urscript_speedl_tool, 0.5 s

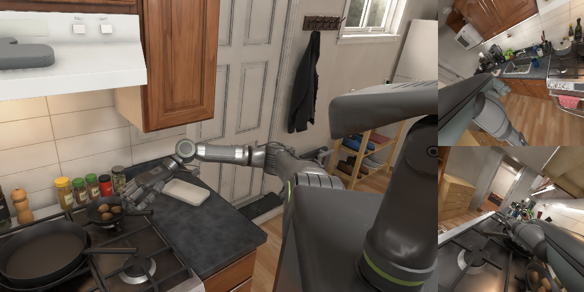R -209 633 770, -23 93 -30, -73 -37 -58, 0, tips 76 114 94, 27 96 125, 6 100 132, -15 94 126, -38 82 109. L -235 179 -123, 0 100 0, 99 0 -13, 114, tips 18 13 147, 25 -124 148, 5 -124 149, -15 -125 145, -33 -123 122. Camera 1700, 3 44 90, 100 -6 0

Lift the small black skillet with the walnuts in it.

speedl(in_tool([-0.141, -0.165, -0.013, -0.16, -0.18, 0.12]), a=5) # right
rq_move(255) # right
set_thumb([0.000, 0.000, 0.000]) # right
set_index([0.000, 0.000, 0.000]) # right
set_middle([0.000, 0.000, 0.000]) # right
set_ring([0.000, 0.000, 0.000]) # right
set_little([0.000, 0.000, 0.000]) # right
speedl(in_tool([0.001, 0.000, 0.000, 0.00, 0.00, 0.00]), a=5) # left
rq_move(0) # left
set_thumb([0.000, 0.000, 0.000]) # left
set_index([0.000, 0.000, 0.000]) # left
set_middle([0.000, 0.000, 0.000]) # left
set_ring([0.000, 0.000, 0.000]) # left
set_little([0.000, 0.000, 0.000]) # left
